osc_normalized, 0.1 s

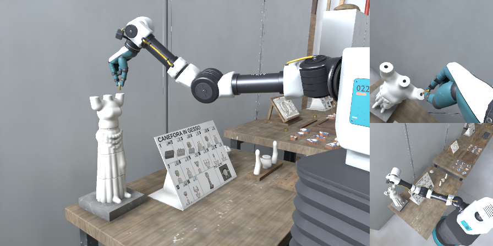R 409 -749 476, 0 0 -100, 50 -87 0, 0, tips 16 34 124, 17 51 126, 7 45 63, -10 43 56, -22 42 51. Base. Camera 784 352 585, -51 -83 -22, -86 52 1

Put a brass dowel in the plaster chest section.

[-0.003, 0.004, -0.011, 0.000, 0.000, 0.000, 1.00, 0.000, 0.000, 0.000, 0.000, 0.000, 0.000, 0.000, 0.000, 0.000, 0.000, 0.000, 0.000, 0.000, 0.000, 0.000, 0.000, 0.000, 0.000]
